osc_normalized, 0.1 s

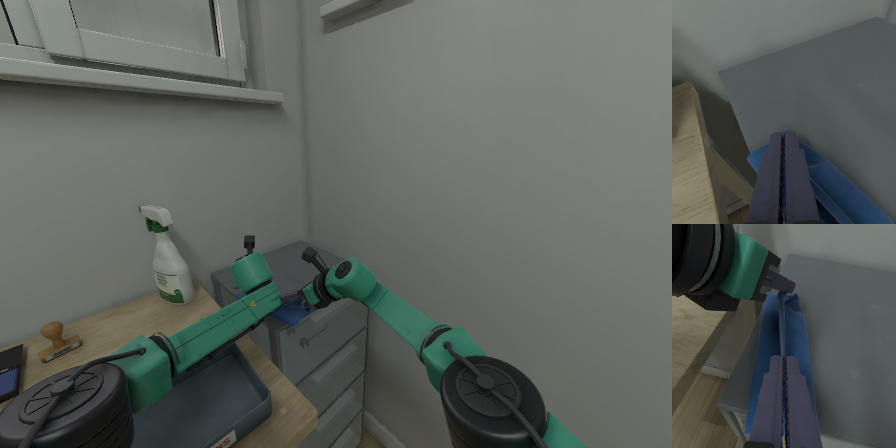R 697 112 928, 49 68 -54, 82 -58 0, 2. L 772 229 929, 76 30 -58, 37 -93 0, 2. Camera 148 -1 1324, 94 -2 -34, -2 -100 0

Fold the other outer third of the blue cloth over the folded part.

[-0.026, 0.014, -0.019, 0.013, 0.000, 0.014, 1.00, -0.025, 0.020, -0.013, 0.000, 0.000, 0.042, 0.94]
